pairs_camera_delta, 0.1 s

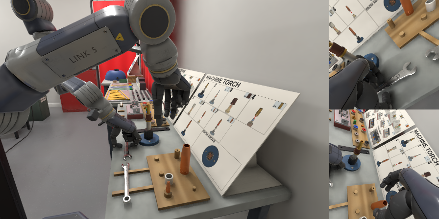R 1 19 405, -4 95 32, 42 -27 87, 47, tips 15 16 125, 24 78 126, 6 78 126, -10 40 66, -22 39 59. L -147 146 594, -4 95 32, -97 4 -23, 14, tips 17 -27 106, 17 -67 108, 6 -43 74, -10 -40 66, -22 -39 60. Base. Camera 328, 4 -95 -32

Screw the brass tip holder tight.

R: position x=+0 y=+0 z=+0 grip=+1 thumb thumb_x=+0 thumb_y=+0 thumb_z=+0 index index_x=+0 index_y=+0 index_z=+0 middle middle_x=+0 middle_y=+0 middle_z=+0 ring ring_x=+0 ring_y=+0 ring_z=+0 little little_x=+0 little_y=+0 little_z=+0 | L: position x=+0 y=+2 z=+1 rotation rx=-0.1 ry=+0.0 rz=-0.1 grip=+1 thumb thumb_x=+0 thumb_y=+0 thumb_z=+0 index index_x=-1 index_y=+0 index_z=+0 middle middle_x=+0 middle_y=+0 middle_z=+0 ring ring_x=+0 ring_y=+0 ring_z=+0 little little_x=+0 little_y=+0 little_z=+0 | base forward=+0 left=+0 turn_left=+0.0
